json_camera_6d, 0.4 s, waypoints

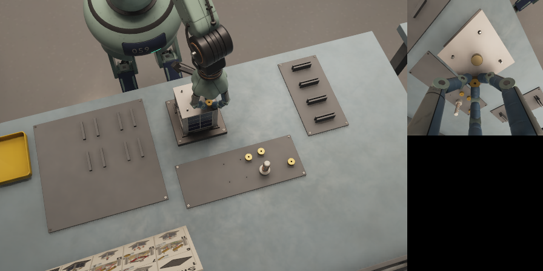R 15 -90 1143, 0 41 91, 80 -54 25, 14, tips 0 -15 146, 13 6 146, -13 8 146. Base. Camera 1136, 0 -41 -91
{"arm": {"position": [0.015, -0.090, 1.143], "rotation": [-0.597, -0.731, 0.330, 0.802, -0.543, 0.249], "gripper": 0.014, "thumb": [0.000, -0.015, 0.146], "index": [0.013, 0.006, 0.146], "middle": [-0.013, 0.008, 0.146]}, "base": [0.000, 0.000, 0.000]}

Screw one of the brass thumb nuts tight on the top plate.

{"arm": {"position": [0.015, -0.090, 1.143], "rotation": [0.246, -0.884, 0.398, 0.969, 0.223, -0.104], "gripper": 0.000, "thumb": [0.000, -0.005, 0.141], "index": [-0.001, 0.001, 0.139], "middle": [-0.001, -0.001, 0.139]}, "base": [0.000, 0.000, 0.000]}
